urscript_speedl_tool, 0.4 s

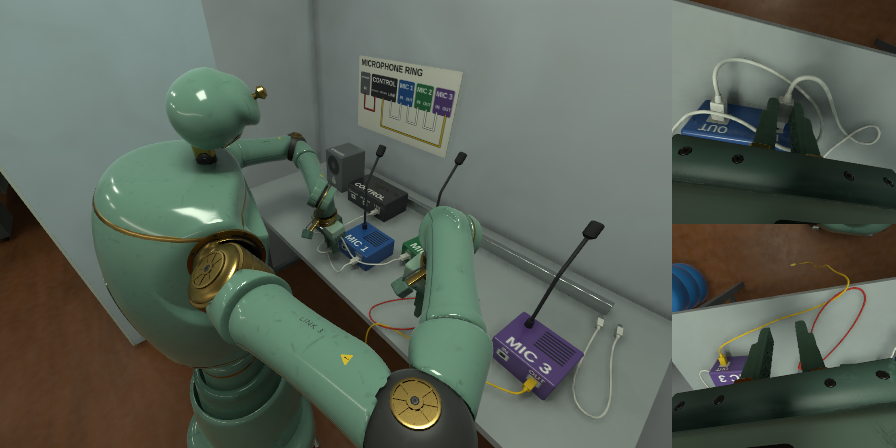R 170 509 368, 0 100 0, -68 0 74, 27. L -25 649 737, 11 99 11, -61 -2 79, 15. Base. Camera 1507, -1 60 80, 100 2 0

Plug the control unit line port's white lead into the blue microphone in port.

speedl(in_tool([0.000, 0.000, 0.000, 0.00, 0.00, 0.00]), a=5) # right
rq_move(193) # right
speedl(in_tool([0.000, -0.030, 0.026, 0.00, -0.03, -0.04]), a=5) # left
rq_move(238) # left
set_base([0.000, 0.000, 0.000])
